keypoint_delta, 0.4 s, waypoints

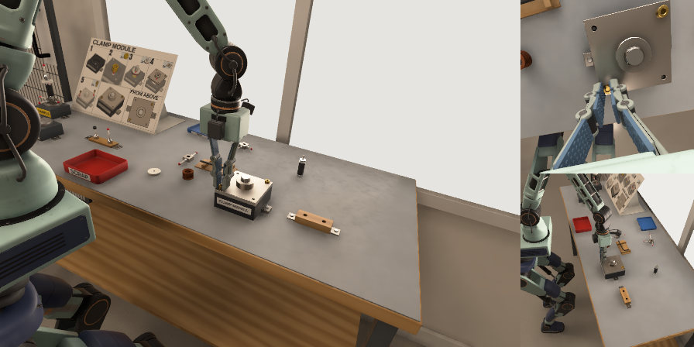R -53 391 640, 0 100 1, 94 0 -35, 11. Base. Camera 468, 5 49 87, 99 -11 0

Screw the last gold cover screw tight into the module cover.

R501502499494500509506500487 B500500500
